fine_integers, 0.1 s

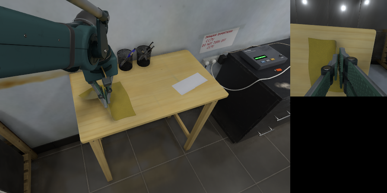R 274 -917 883, 0 1 -100, 67 74 1, 2. Camera -25 -568 1422, 23 -61 -76, -92 -39 4
27376,-91723,88278,-11305,-29234,-200,200

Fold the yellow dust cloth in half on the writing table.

25199,-94042,88978,-11327,-29269,-19,0
